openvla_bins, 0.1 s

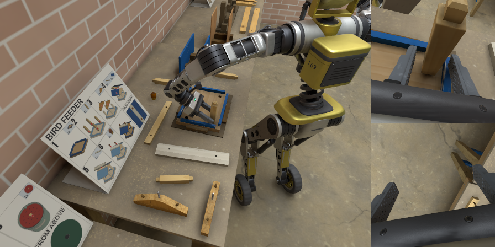R 628 -514 1184, 0 69 72, -97 18 -17, 110. L 115 -33 1040, 82 53 21, -28 69 -67, 48. Base. Camera 794, 0 -69 -72

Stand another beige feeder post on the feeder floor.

128 128 128 128 128 128 255 120 123 126 128 128 128 112 128 128 128
